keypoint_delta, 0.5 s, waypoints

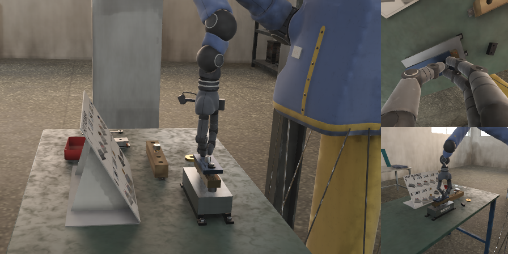R 65 449 1292, 0 100 0, 25 0 97, 0, tips 0 -11 176, 15 12 178, -15 6 176. Base. Camera 604, 2 29 96, 100 -5 0

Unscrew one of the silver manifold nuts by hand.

R502501502521500503477500500t500508497i500492497m500498499 B500500500
